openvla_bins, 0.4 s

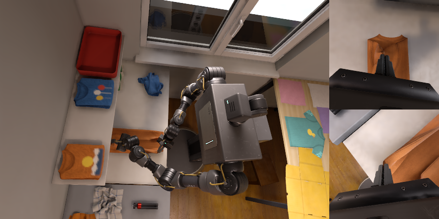R -37 297 1365, -44 73 51, -83 -55 7, 3. L -324 227 1293, -60 14 79, 25 -90 35, 2. Base. Camera 1434, 14 -33 -93

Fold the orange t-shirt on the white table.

128 120 138 121 123 128 0 127 105 156 127 127 135 0 128 128 128
